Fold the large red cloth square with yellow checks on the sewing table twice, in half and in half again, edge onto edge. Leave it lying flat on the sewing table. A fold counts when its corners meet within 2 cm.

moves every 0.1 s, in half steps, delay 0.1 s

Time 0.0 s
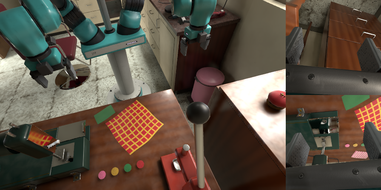C551 R414586342500600499595500533094 L550603396500600500595500532094

hold
R509506496502506500500 L490504490498506500500
R520518490504518501497 L475512473496518499497
R532528482506524501500 L459520458496524499500
R541532477506526501500 L448522450494526499500
R550538473506526501500 L438524440494526499500
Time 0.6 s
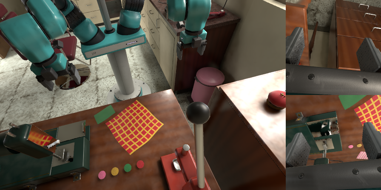C551 R420591339500600503599500517091 L542607388501600497599500516091

R552542473506526501500 L435528435494526499500
R556546470506526501500 L430532430494526499500
R559548468504526501496 L426532427494526501496
R557548468504524501500 L426532427494524501500
R557550468506526499495 L426532427494524501500
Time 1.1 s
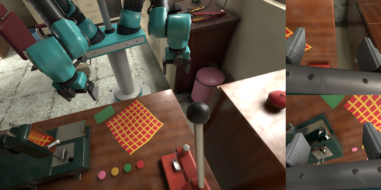C551 R435603331500600508600500493091 L523615370500600492600500493087

R556550470506526499500 L430532430494526501500
R552548471504524499500 L434532437494526501500
R548546474504524499496 L442532442493526503500
R543546477505526497497 L447530447493526503496
R536542480505526497500 L457528457493524503500
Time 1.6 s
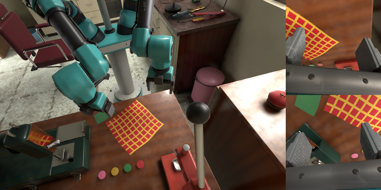C551 R449616323504599513595500469083 L505624353496599487595500469086

R534544482505526497500 L457530459493526503496
R532546484504526499500 L460530462493526503500
R532548484505526497500 L460532462493524503500
R532548484505526497500 L462532464495524503500
R527546485505526497496 L463530467495526503497
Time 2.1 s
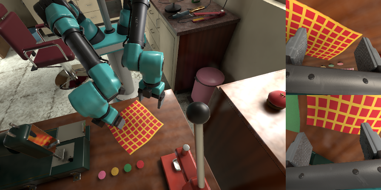C551 R458628318510598516584500446083 L494632342489598484585500447082

R525544486505526497500 L469528470495526503500
R523538488505524497500 L473526472495526503500
R520532490505524495500 L476522477495526503500
R518526491503526494500 L479518482495526505500
R511516494503520496500 L488510490495518503500
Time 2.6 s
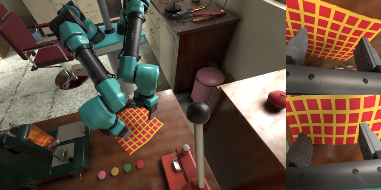C551 R463638315518597517569500428079 L487638335482597483569500428079

L495504495498508502500
hold
hold
R500502500 L502502500
R498508502 L503510505
R497516504 L504518509
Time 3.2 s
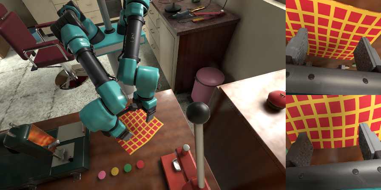C551 R464639315519597517566500425079 L486639335481597483566500425079

R497522504 L506522511
R497526504 L506524509
R498524502500502500500 L503524507
R498522502 L501522504
R500518502 L500516500
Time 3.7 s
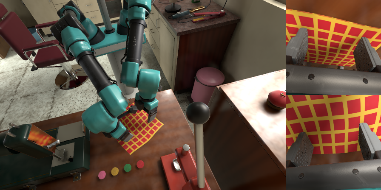C551 R463645316520597517566500425079 L487646337481597483566500425079

R500514500 L500514498
L500510500500500500497
R500508500500500500497
hold
hold
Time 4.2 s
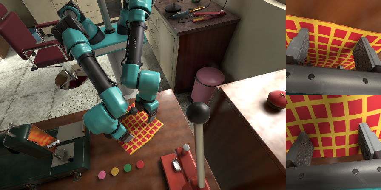C551 R464647316520597516566499425076 L488647337481597483566500425077

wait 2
R500508502502500500490 L500510502500500500490
R500508502502500500490 L500508502500500500490
R500508502502500500490 L500508500500500500490
L500508500500500500490
L500508500500500500490
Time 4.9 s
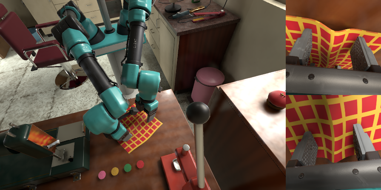C551 R464647316520597517566499425057 L488647337481597483566500425062

hold
hold
R500508502502500500490 L500508502500500502490
L500508502500500502490
hold
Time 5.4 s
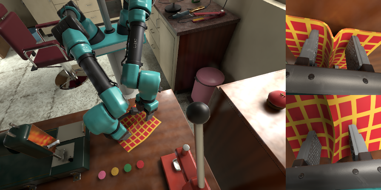C551 R464647316520597517566500425048 L488646337481596482566500425047

hold
R498508502500500500490 L500508500502500500490
L500508500502500500490
hold
R500508502
R500506502502500500490 L500506502500500500490
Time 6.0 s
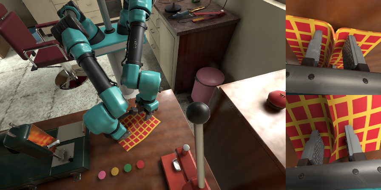C551 R463647316520597516566499425038 L488646337481597483566500425037

L500506502500500500490
L500506502500500500490
hold
L500506502502500500503
R500506502500500500490 L500506502502500500490
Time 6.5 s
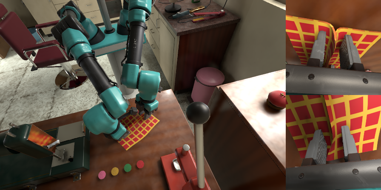C551 R463647316520597517566500425028 L488646337481597483566500425027

L500506502500500500490
hold
R500506500502498500500
R500506500502498500491 L500506500500500502490
hold
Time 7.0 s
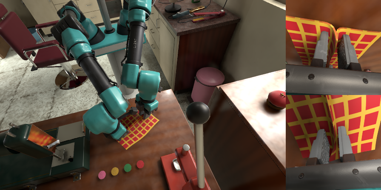C551 R463647316519597517566500425014 L488647337481597483566500425019

hold
L498506502502500500497
hold
L500504500500500500504
hold
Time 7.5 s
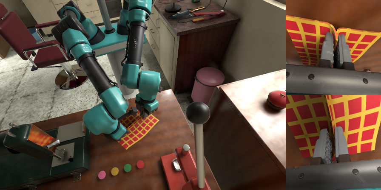C551 R463647316519597517566500425010 L488646337481597483566500425006

hold
R502506502500500500495 L500504502500500500495
R502504502500500500495 L500504502500500500495
R500504502500500500495
L498504500
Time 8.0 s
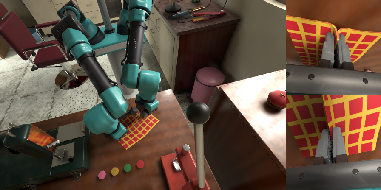C551 R463647316519597517566500425003 L488646337481597483566500425003

R500504500
L500504500
hold
hold
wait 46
R499482506502494500500 L494482511500494500500
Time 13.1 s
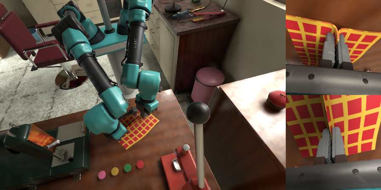C551 R463647316519597517566500425003 L488646337481597483566500425003

R498458512502486500500 L486458522500486500500
R496440520500476500500 L475438536500476500500
R493436527500470500500 L466436549500470500500
R492432533500466498500 L463434558500466500500
R491440537500466500500 L461440558500466500500
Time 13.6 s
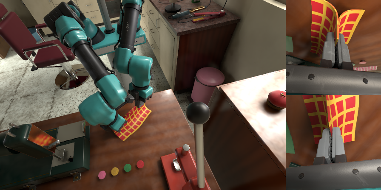C551 R462632322515597521581500442002 L481632348485597479582500442003

R491456537500468500500 L461454554500468500500
R494470533500466500500 L462470552500468502500
R500484524502466500500 L466486540502466502500
R507496516502470500500 L475498526502468500500
R513512505500480500500 L493510513500480500500
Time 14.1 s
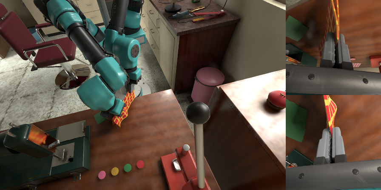C551 R462625329508597525595500469002 L471625360492597476595500469003

R521520496 L514520501
R534524490496500501500 L534524490498498502500
R543524486491500502500 L543522486493500503500
R552528483487500504500 L552524483487500504500
R550530481485500505500 L550524481483500503500
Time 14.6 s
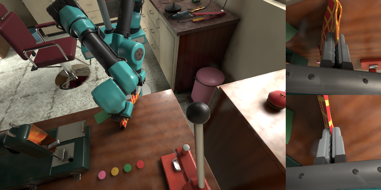C551 R471631327506598520596500472002 L480630357491595470596500472003

R541528485485500503500 L541524485485500503500
R528526489489500502500 L530522489489500504500
R522524490489500502500 L526520491491500504500
R524528490491500502500 L526522491491500502500
R530536489494500501500 L528534491493500503500
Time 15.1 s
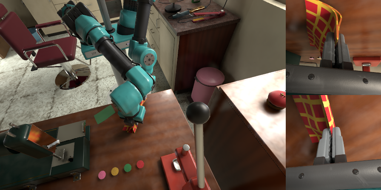C551 R480638323503600509596500472002 L489637354489591461596500472003

R532548490498500500506 L530546491498500502506
R524536492 L523536494
R515524497500500500515 L517522495500500500514
R511508498 L511508496
R509502498500500500518 L509500496498500500518
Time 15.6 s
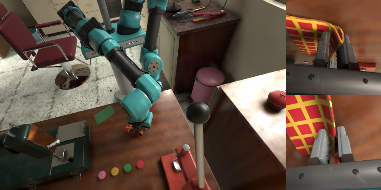C551 R485646322503600509596500472020 L494645352488591460596500472021

R509496498 L509494498
R509492498500500500519 L509490498500500500519
R509482498 L509482498
R509476498498500500507 L509476496500500500507
R502480498498496502500 L511480498500504498500
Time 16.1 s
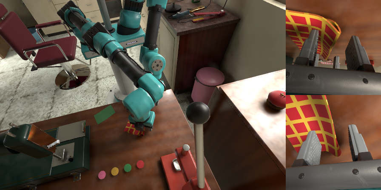C551 R488643321503600508596500472050 L497641352488590459596500472050

R496486499498492502500 L508486500502510498500
R494490501498490500500 L506490501502510500500
R492488500498488500500 L502490500502512500500
R492488500498488502500 L506490501502512498500
R494488501498490502500 L502490500502512498500
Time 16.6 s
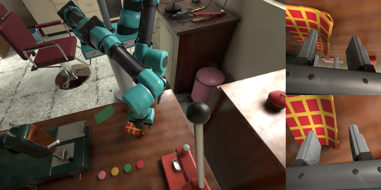C551 R486639321501600506598500481050 L499638352485591461593500463050

R489484502498488500503 L508488501502514498503
R477478506496480499500 L514484503504522499500
R468472508494474501505 L518480503504530499503
R463476511494470501500 L514482501502534498500
R463484511494466499500 L511486496502536498503
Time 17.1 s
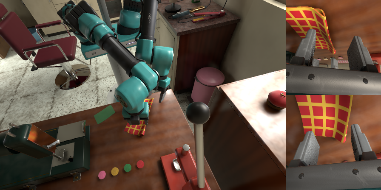C551 R480634323500600502600500501056 L502634353478592468582500443056

R463488513492464499500 L508490489505538497500
R465492516492466499505 L507492485505538497503
R464494518492466499500 L508494481503538496500
R462494519494466499500 L510496479503538496500
R466496520494466497500 L510496478503538496500
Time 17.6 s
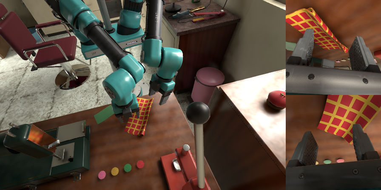C551 R470632327501600495594500534061 L504632348471594480557500418062

R470496521493466497505 L510496478503538496505
R476498520493466497500 L508498479501538496500
R482498519495466495500 L505500483501536496503
R490502521495466495500 L501504484501538496500
R498504522495466495505 L491508484501536496503
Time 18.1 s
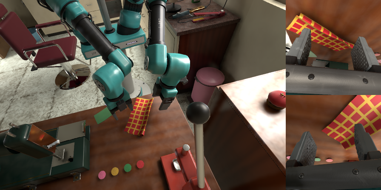C551 R464631333508599490579500562066 L506631343469595492525500403070

R505508525495466495500 L481512480501538496500
R509510526495466495500 L472516476501538496500
R514512525495466493500 L468518478501536496500
R516514525495466493505 L467518480499538496505
R516516523497466493500 L475514483499538496500
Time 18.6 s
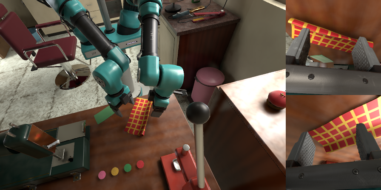C551 R467634339516598489555500584076 L499635338472596503489500401078

R516514521497464493500 L482510488499536496500
R513512519497466493500 L491506494499522496500
R510508514498468491500 L496502499500508498500
R506504509499478494500 L500500500
R502502502500492498503
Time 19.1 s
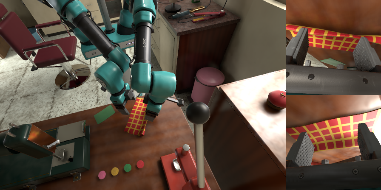C551 R470637344525597492528500596076 L496637336475597508472500404078

R500500500
hold
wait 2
R489494502 L484504501498500498500
R477488502 L465508502499500496500
R467484504 L455512502497502493500
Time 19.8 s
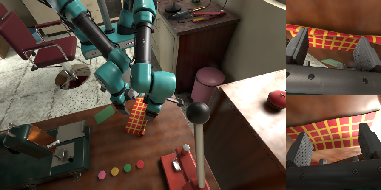C551 R469636344525597493528500596079 L494637336476597507472500404078

R464484506500502500500 L461516503497502493500
R465482504 L469518504
R471486505 L481522503
R481490503 L492522500
R490496500 L500520500
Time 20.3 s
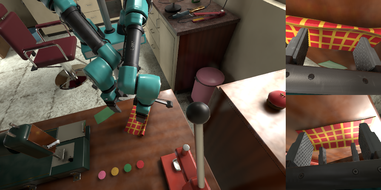C551 R460632345525597492529500596079 L486642337480598506471500404078

R496498499 L506516499
L509514498
L511510496
L513506496
L513504496
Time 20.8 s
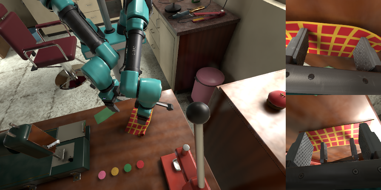C551 R459632345525597492529500596079 L488646336480598506471500404078

L511506498
L507508497
L504508499
L502508500
hold
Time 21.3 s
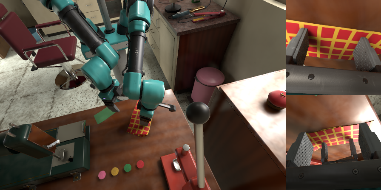C551 R459632345525597492529500596079 L490647336480598506471500404078

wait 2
L500508500500500500490
L500510500500500500490
L500512502500500500490
L500512502502500500490
L500510502502500500490
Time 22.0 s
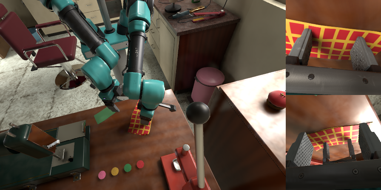C551 R459632345525597492529500596079 L490647336480598506471500404059

L500510502500500500490
L500508502500500500490
L498508502502500500490
L498508502502500502490
L499510504502500502490
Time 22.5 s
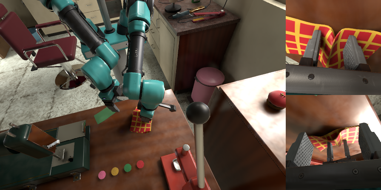C551 R459632345525597492529500596079 L490647335480598506471500404038

L499508504502500500490
L498508502502500500490
L498506502500500500490
L499506504500500500490
L500504502502500500490
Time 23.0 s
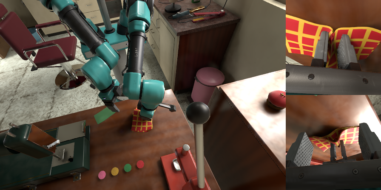C551 R459632345525597492529500596079 L490647336481598505471499404012

L500504502502500500494
L500504502500500500495
hold
hold
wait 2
L500506500502500502511
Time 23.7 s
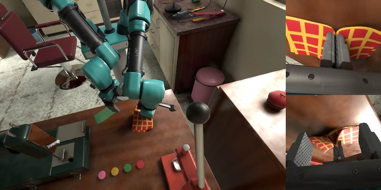C551 R459632345525597492529500596079 L490647336481598506471500404003

L500506500502500502522
L500508500500500500500
L498510502500500500521
L498510502
L498510502502500500514
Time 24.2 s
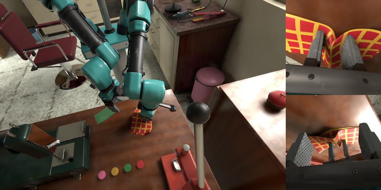C551 R459632345525597492529500596079 L490647335480598505471499404035

hold
L500510502500500500513
L499508504
L499506504502500500513
L498508502
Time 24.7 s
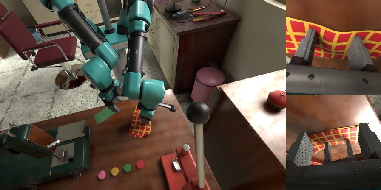C551 R459632345525597492529500596079 L490647336481598506471500404065

L498508500500500502513
hold
L500508502
hold
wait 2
L499500504500500498500
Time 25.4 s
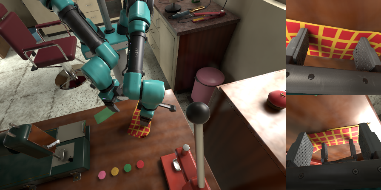C551 R459632345525597492529500596079 L490647335480598505471500404078

L502494502
L502490500
L505492497498500498500
L509496496
L513500494500500498500
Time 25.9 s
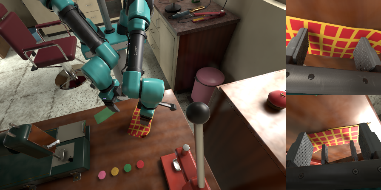C551 R459632345525597492529500596079 L491645335482598505471500404078

L511504494500500498500
L503508496
L500512500
L500514500
hold
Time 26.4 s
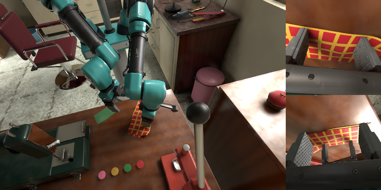C551 R459632345525597492529500596079 L492647334483598505471500404078

hold
L500508502500500500494
L500510502500500500490
hold
L498510500500500500496
hold
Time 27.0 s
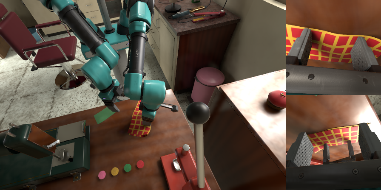C551 R459632345525597492529500596079 L493647334484599505471500404065

L498508502502500500496
hold
L498508502500502502495
hold
L500508502502500500496
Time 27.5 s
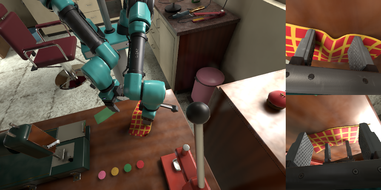C551 R459632345525597492529500596079 L492647334484599504471499404056

hold
hold
L500506502
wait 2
L500508502500500500493
L500508502500500500490
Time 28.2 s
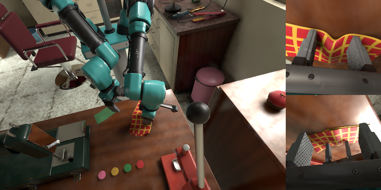C551 R459632345525597492529500596079 L492647334484599504471500404049

L500510502
L498510502502500500490
L498510502502500502490
L498508502502500502494
hold
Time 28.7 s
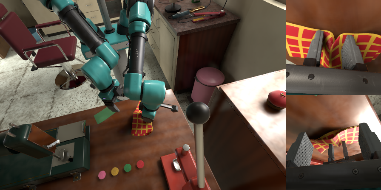C551 R459632345525597492529500596079 L492647334483599505471500404031

L500508502500500500490
hold
L498508502502500500493
hold
L500508502502500500494
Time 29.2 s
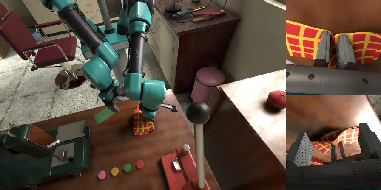C551 R459632345525597492529500596079 L492647334484599505471500404015

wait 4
L500506502
hold
L500504502500500500495
hold
hold
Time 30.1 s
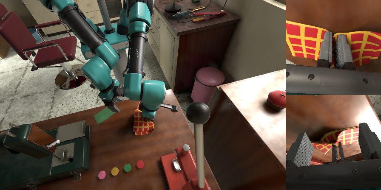C551 R459632345525597492529500596079 L492647334484599504471500404003

hold
hold
hold
L498506502502500500511
hold
hold
